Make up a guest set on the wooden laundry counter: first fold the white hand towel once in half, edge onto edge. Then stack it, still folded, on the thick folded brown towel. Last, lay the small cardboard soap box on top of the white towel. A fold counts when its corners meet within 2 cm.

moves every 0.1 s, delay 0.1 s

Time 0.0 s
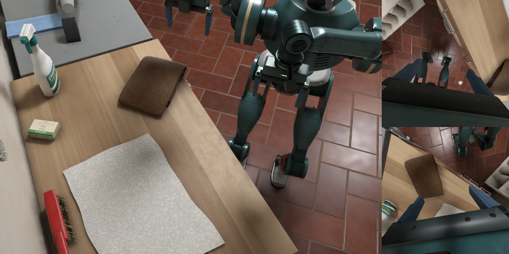C553 R502663465499600500594501467110e501633537 L564679409499600500405500533110e639636414

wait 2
R501501498498501498500
R502501495496502495500
R502502491493502491500e494508503
R503501487490504488500e493511505
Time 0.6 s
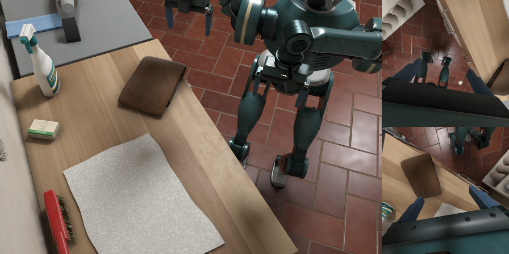C553 R502664464504600496594495465110e500634537 L565679409499600500405500533110e639636414

R504500484487505485500e491515506
R505498480485507481500e488519506
R505494476482508477500e486523506
R504489473481510473500e484527505
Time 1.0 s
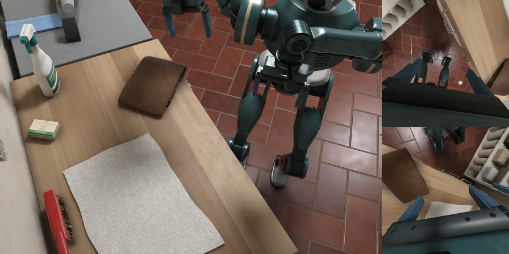C553 R504664458523595479588470462110e496640539 L565679409499600500405499533110e639636414

R502483470480511469500e483531503
R498477467479512465500e482535501
R492471466479513462500e482538499
R484465466480515458500e482541495
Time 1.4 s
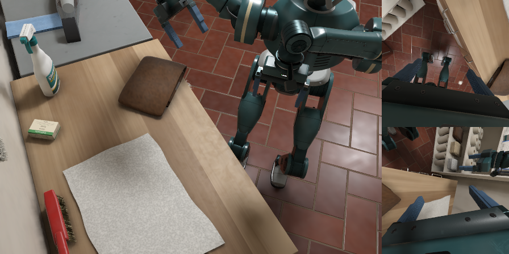C553 R504657445554567449558427465110e489652540 L565679409499600500405499533110e639636414

R474462466482515453500e483544492
R464462465484514449500e484545487
R453467464486514446500e484545480
R443474462490513443500
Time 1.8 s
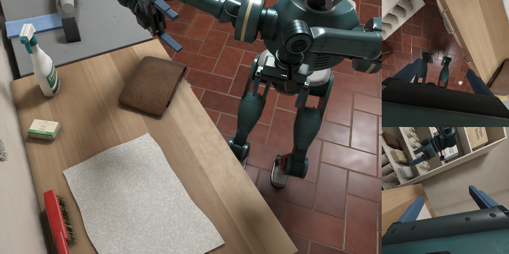C553 R492641429564500423483403485110e482669536 L564679409499600500405499533110e639636414

R436486458494510441500e488545468
R434502451498508439500e492542463
R438519442502505437500e495537457
R448537433507502437500e499534453
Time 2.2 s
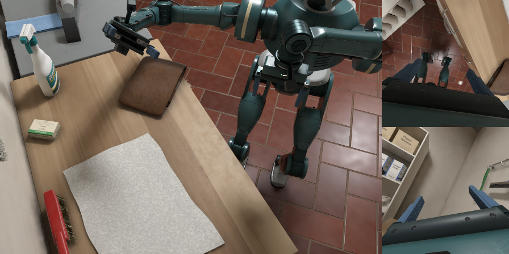C553 R466638410529452417413451498110e477688523 L564679409499600500405500533110e639636414

R464553425512499439500e503531449
R485568417517496441500e507527444
R511576412521493444500
R538581412525490447500
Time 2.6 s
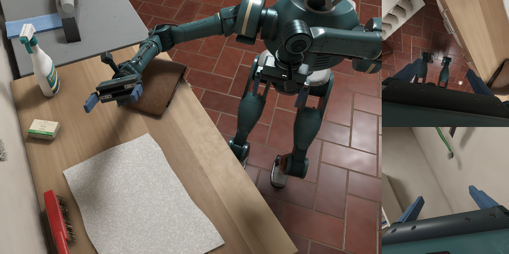C553 R455661378491462408407536495110e478701502 L564679409500600500405500533110e639636414

R558572420527489453500e518504441
R565548434527490460500
R570525447527489466500
R568513462527490474500e517468455
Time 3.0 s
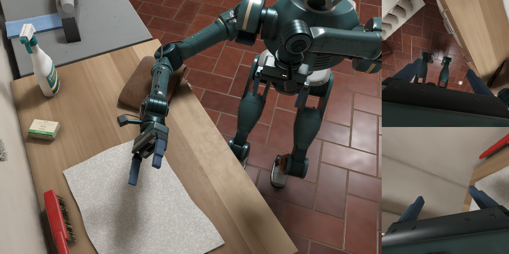C553 R478687347493505400448585508110e486703477 L564679409500600500405500533110e639636414

R548522478529494489500
R517534494530499505500
R497538505530501514500
R491533511530502515500
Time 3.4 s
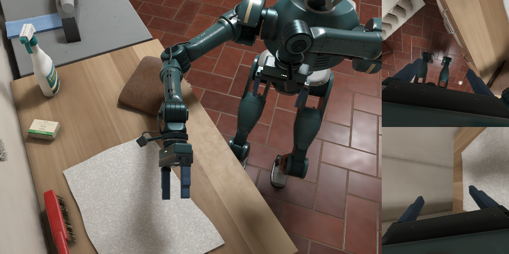C553 R494698339500546411455580541110e492692462 L564679409500600500405500533110e639636414

R490526516528502514500
R489520520526503513500
R488514522524503511500
R488508523523503510500
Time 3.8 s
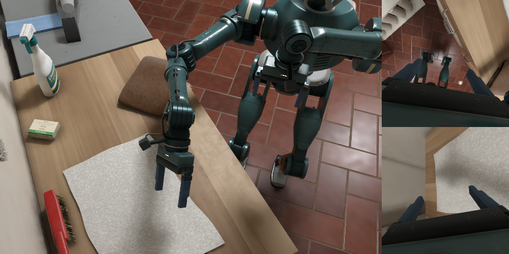C553 R490707345487572432445552566110e497684456 L565679409499600500405500533110e639636414

R489503523520503509500
R490499523518504508500
R491497521516504507500
R493496519514503506500
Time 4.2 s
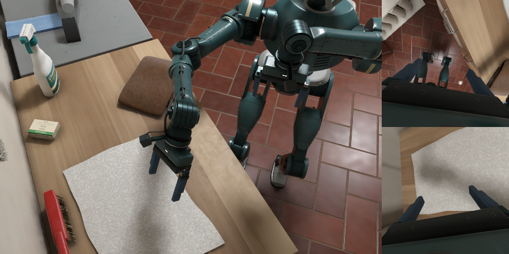C553 R485708356472587460444519581110e501678452 L564679409500600500405500533110e639636414

R494495517511503504500
R495494514509503503500
R497496510507502503500
R498498507505501502500
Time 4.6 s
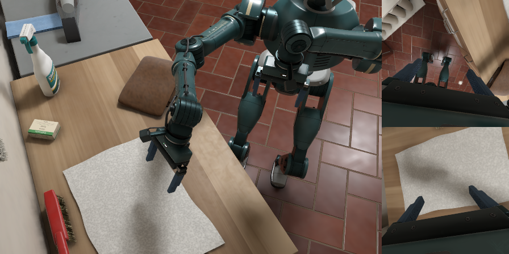C553 R483706363466590475447503585110e504674450 L564679409500600500405500533110e639636414

R498498504
hold
hold
hold
R502507501501500499500 L500502499499502501500
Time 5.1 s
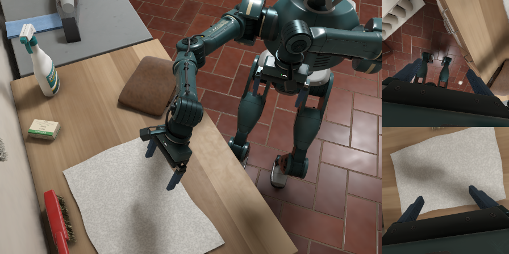C553 R482705364464591477447500585110e504673450 L565679409499600500405500533110e639636414

R505515503502501497500 L499504499497504503496
R507523505503501496500e496508503 L498508498494507505500
R509527506503501495500e495509503 L498511497491509507496
R509530506504501494500 L498513495489511509500
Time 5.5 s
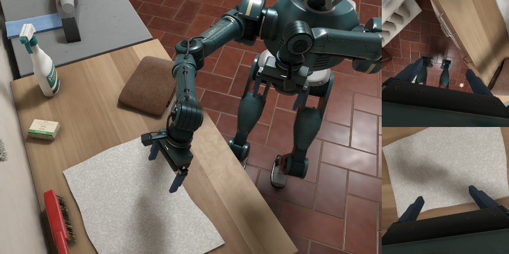C553 R484712366468593481448500585110e504675450 L564681408494600494408497540102e641636413

R510530505504500494500 L498513495489512510497
R509528505503500494500 L498514495489512509500
R508526505503501495500 L497514496489512509497
R505522504502501497500 L497514496489513509500
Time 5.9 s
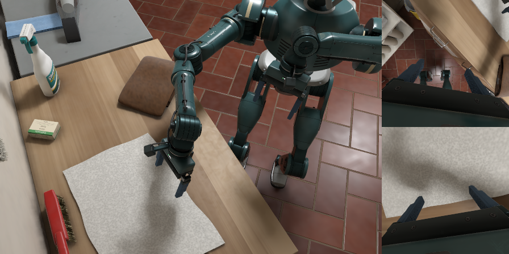C553 R488724368476596485449500586110e503681450 L563687406479596480417493555096e649637410

R503518502501500498500 L498514495489513510496
R500514500 L498514495489512510500
R500513500 L498514495489512509497
R500511500 L497514495488512509500
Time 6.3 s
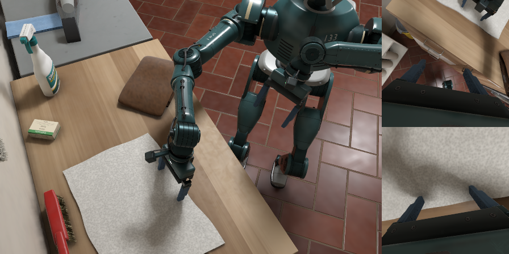C553 R489732369478597487449500586110e502685451 L562693404461587470430493571089e656640407

R500508500 L497514495488512510497e516507495
L498513496489512509500e515508495
L498512496491511508500e514510494
L498509497494508506500
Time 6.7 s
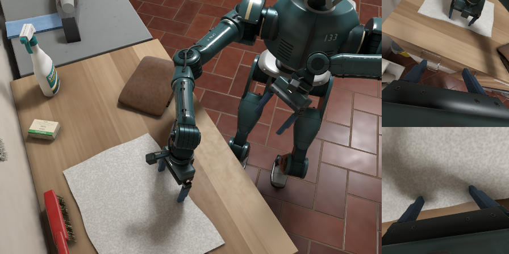C553 R489733369478597487449500586110e502686451 L561698403447577464442497581086e662643405

L499506498496505504500
L499503499
hold
hold
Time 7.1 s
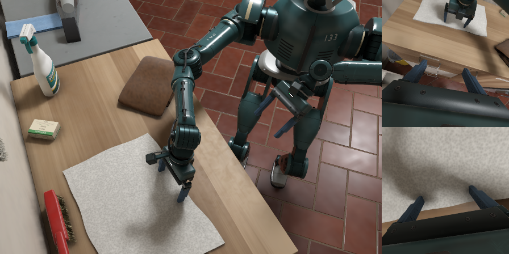C553 R489733369478597487449500586110e502686451 L561701402439571464449500586086e665646404

hold
hold
hold
L499500499
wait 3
R502504501
R505503503
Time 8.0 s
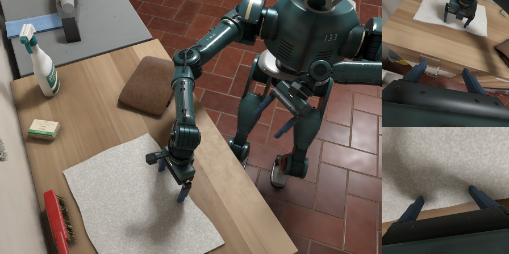C553 R489733369478597487449500586110e502686451 L560700402439571464449500586086e665646403

R511503507
R517503511
R521503513
R521503513
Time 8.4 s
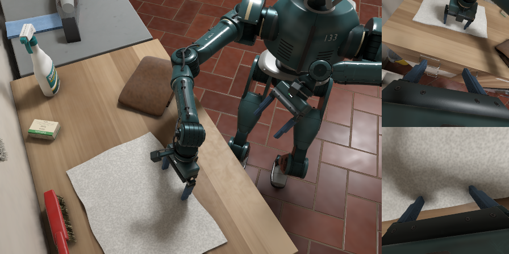C553 R493733371477596487449500586110e500687453 L560701402439571464449500586086e665646403

R518503511
R513503508
R507503505
hold
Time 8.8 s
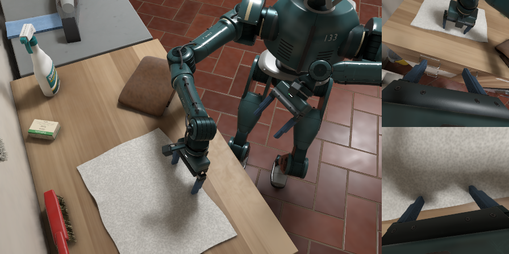C553 R500733375477596486449500586110e497688456 L560700402439571464449500586086e665646403

R501503501
hold
R502503501
R506503503
R510503506
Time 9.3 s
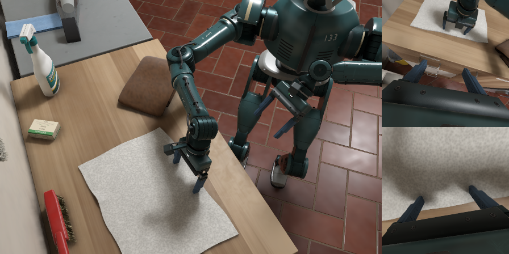C553 R501733376477596487449500586110e497688456 L560700402439571464449500586086e665646403

R515503510e495499506
R518503512
R520503513
R520503513
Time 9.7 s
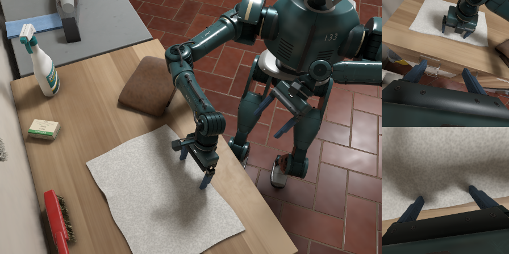C553 R507733380477596486449500586110e495687458 L560700402439571464449500586086e665646403

R521503513
R521503512
R521503512
R520503512
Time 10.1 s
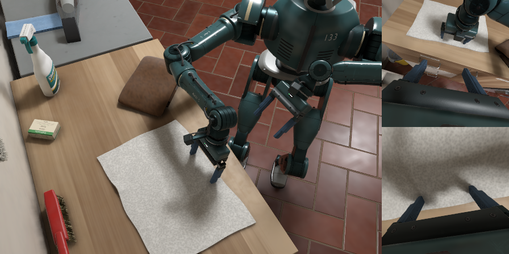C553 R515733385477596486449500586110e494688459 L560701402439571464449500586086e665646403

R517503511
R513502509
R507497505
R502489502501500500497
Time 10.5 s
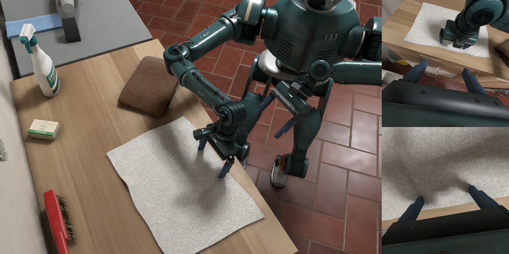C553 R521733389478596486449500586110e494689460 L560701402439571464449500586086e665646403

R498478499
R494470495499500501492
R483469489498500503500
R473470483497500504488
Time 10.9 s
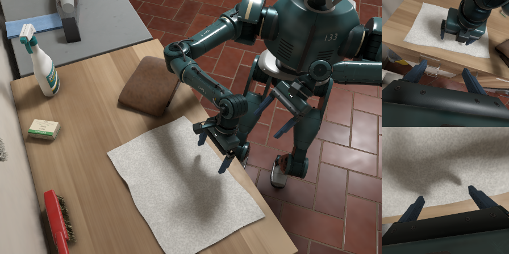C553 R519724387476596486449500586103e494685459 L560700402439571464449500586086e665646403

R466471480497500505500
R464471478496500506493
R464471478496500506500
R465472478496499506496
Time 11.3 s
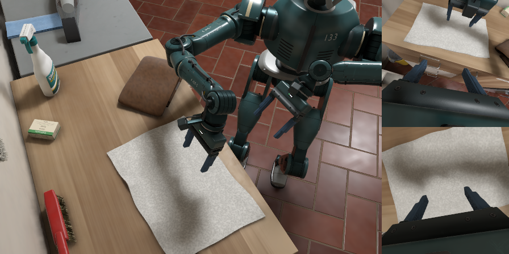C553 R505711379469593482449500586088e496679457 L560700401439571464449500586086e665646403

R472478482497499505500
R480485488498500504500
R490492494
hold
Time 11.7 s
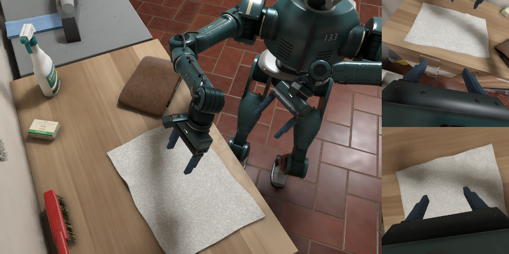C553 R495703372464591479448500586085e499674455 L560701401439571464449500586086e665646403

hold
hold
R494507495499500502500 L489505495
R487514490498500503500 L476511491500499500500
R479522484497499505500 L463518487
